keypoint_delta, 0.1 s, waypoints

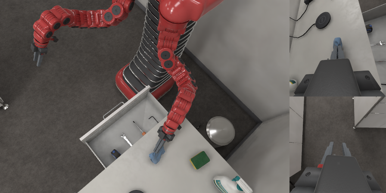R -507 1098 597, -40 87 -30, -59 0 81, 29. L 168 1144 123, -33 69 -64, -62 35 70, 2. Camera 1395, 9 93 35, 100 -9 0

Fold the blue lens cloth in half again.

R501500500498500500498500500 L484520517503499498498502504
